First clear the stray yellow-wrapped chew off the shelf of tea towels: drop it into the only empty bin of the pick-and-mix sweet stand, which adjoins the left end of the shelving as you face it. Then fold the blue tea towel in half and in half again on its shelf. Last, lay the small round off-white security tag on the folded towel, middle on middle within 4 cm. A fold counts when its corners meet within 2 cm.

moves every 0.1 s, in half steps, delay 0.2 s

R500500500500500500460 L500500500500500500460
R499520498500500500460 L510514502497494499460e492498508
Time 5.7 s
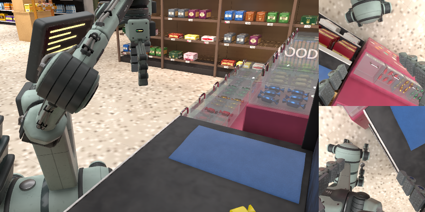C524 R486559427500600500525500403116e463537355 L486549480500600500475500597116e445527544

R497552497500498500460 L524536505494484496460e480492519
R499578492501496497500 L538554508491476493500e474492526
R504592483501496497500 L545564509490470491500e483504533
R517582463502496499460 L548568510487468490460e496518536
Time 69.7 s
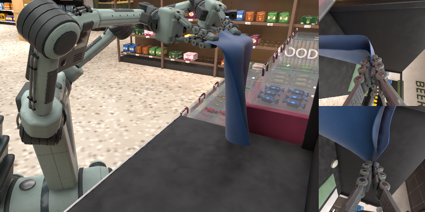C524 R529529403564515425514401492003e451517373 L550530431527525407529406483002e461537527

hold
hold
hold
R493516503505502511500 L493518503506500510500
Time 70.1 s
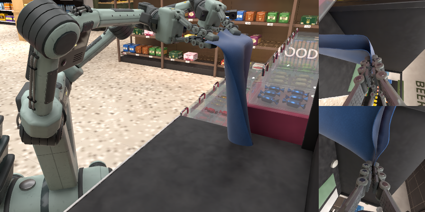C524 R529529403564515425514401492003e451517373 L550530431527525407529406483002e461537527

R484530509511502521500 L484534509512500519500
R474530515515500524500e498500501 L475534517514500522500
R462522523517500525500e484490509 L463524524515500524500
R454516526515500524500e476482515 L454520526515500524500
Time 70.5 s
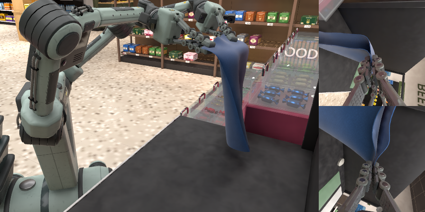C524 R525534405561530427529405484003e452518373 L546536434523536410542412476002e459535528

R453514526513500521500e474482515 L453518528515500524500
R456518525513500521500e478484514 L457524527516500524500
R459522526514502522500e482488514 L459528526516500522500
R463526524514502522500e488492512 L460530523513500521500e477482507
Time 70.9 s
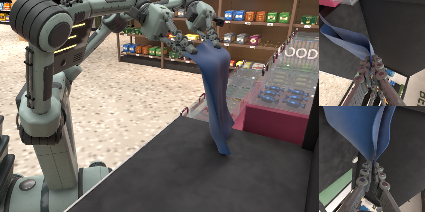C524 R515538411555547431543413475002e447514376 L536541439516549414556424467002e453529531

R468532522511500521500e494496507 L464534522513500521500e482484508
R471532519510500520500e499496503 L467532520512502519500e486488508
R474528515511500517500 L472530516509502516500
R484516509506500510500 L484518509
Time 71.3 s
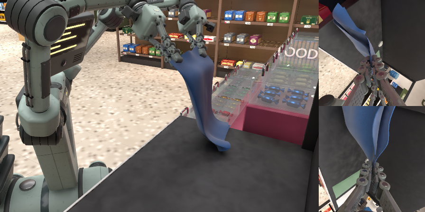C524 R508544416546560435556423468002e445512378 L528548444508558419566436461002e449526533

R496506502 L494506502503500503500
L500500500
L502500499500500500500
hold
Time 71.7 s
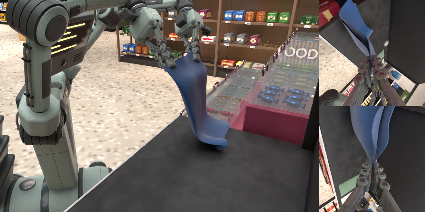C524 R507546416545563436558425467002e445513377 L526549445507560420568439460002e449525534

R501500502501500502500
hold
R493506503503500503500 L496506502
R482518508506500508500e494500500 L492518501500502504500
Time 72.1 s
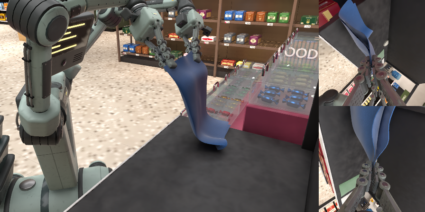C524 R507546416544563436558426467002e446513378 L527549445507559420568438460002e449526534

R474526511507500512500 L488526503
R471528514507500512500 L487530501500502506500
R469528513507500512500 L484528502500504506500
R469526513506502510500 L482528503498504505500
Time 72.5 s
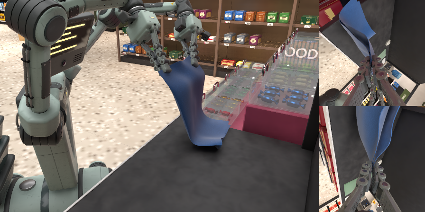C524 R501552419539570440564433463002e445513377 L524555445503559419569441459002e449527537

R469526513504502509500 L480528504497502503500
R468524516503500507500 L478526505497502503500
R467520514505500507500 L478524505497504503500
R468518511505500507500 L480522504499504503500
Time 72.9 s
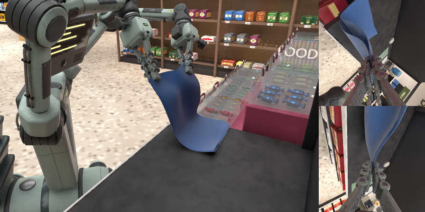C524 R495557422535573442567437461002e445513377 L520560446500557418570442459002e448528541

R480512509 L486516504499502503500
R491506504 L494506502501500502500
hold
hold
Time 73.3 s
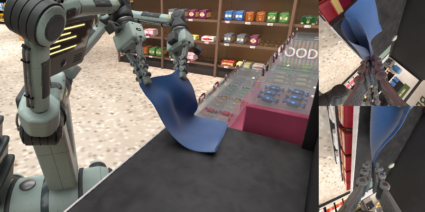C524 R490559424533575443569440460002e444513377 L517563446497557418570442458002e448529544

hold
hold
R488506503 L493506503499500498500
R479514507499500498500 L484512504497500497500
R474518511e502498504 L481512506497500497500
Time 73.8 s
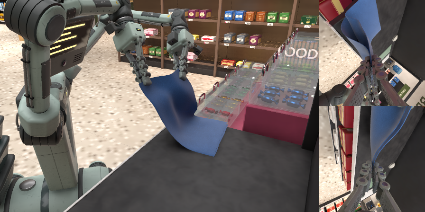C524 R490560424533575443569440460002e444513377 L517564446497557418570442458002e447529545

R474518511e504498505 L481512506497500497500
R475518508498500501500e500498506 L483512505497500497500
R473516509e499498507 L481512506496502495500e487500521
R474516511499500498500e499496507 L482510508496502495500
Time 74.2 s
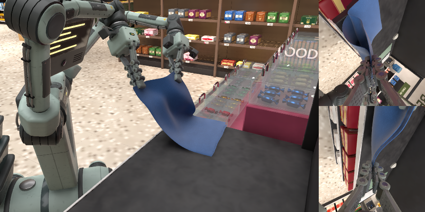C524 R484564426534574442568438460002e444512379 L512566447498554416569440459002e445530550

R478512509e499496507 L483508507497500497500
R486508504 L491504504
hold
hold
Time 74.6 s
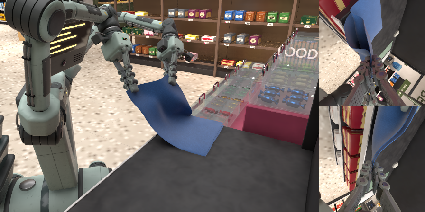C524 R480566428536573442567437461002e444511380 L508569448498552415567437460002e443530553

L503500501
hold
R509494496 L511494500
R528484488501500502500 L523484499502496499500
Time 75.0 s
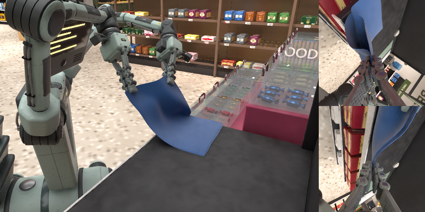C524 R479567428535573442567437461002e444511380 L508569448498552415567437460002e443530553

R546474481502500504500 L535476496504494498500
R559468475502500506500e515512483 L543468495504494498500
R565462473498500501500e502504490 L546464491503496497500
R566458472495500493500e497500499 L548462491501496493500
